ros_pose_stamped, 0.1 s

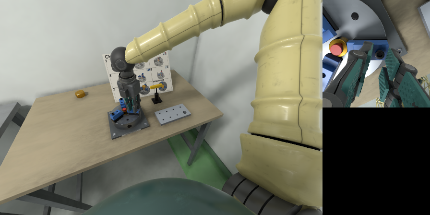R 570 -53 124, 0 0 -100, -70 -71 0, 21. Base. Head -21 44. Camera 127 -30 523, 67 -26 -69, -36 -93 0
pose: {position: {x: 0.5705, y: -0.0528, z: 0.1235}, orientation: {x: 0.926, y: -0.378, z: 0.001, w: 0.001}}
gripper: {position: 0.0210}
base: {forward: 0.0000, left: 0.0000, turn_left: 0.000}
head: {pan: -0.363, tilt: 0.764}

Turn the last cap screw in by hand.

pose: {position: {x: 0.5663, y: -0.0590, z: 0.1233}, orientation: {x: 0.989, y: -0.147, z: 0.002, w: 0.000}}
base: {forward: 0.0000, left: 0.0001, turn_left: 0.000}
head: {pan: -0.361, tilt: 0.765}
